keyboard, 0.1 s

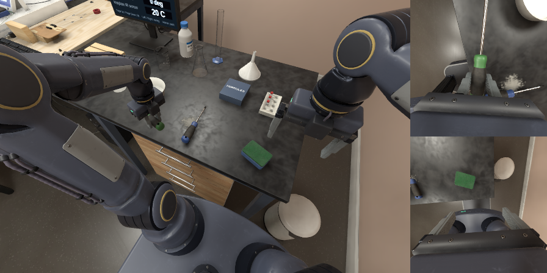R 211 339 211, 0 100 0, 89 0 -45, 110. L -191 515 410, 0 100 0, 66 0 75, 33. Camera 593, 0 83 55, 100 0 0

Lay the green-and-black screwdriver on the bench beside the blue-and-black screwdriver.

L> x33
